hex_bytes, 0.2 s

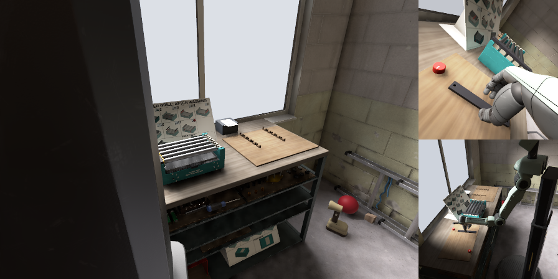R -413 587 802, 0 100 0, 85 0 52, 38, tips 20 28 149, 31 85 150, 8 85 150, -14 48 79. Base. Camera 633, 0 44 90, 100 1 0

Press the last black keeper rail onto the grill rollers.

7FD80D877800800800AAA800800800800800800800800800800800800800800800
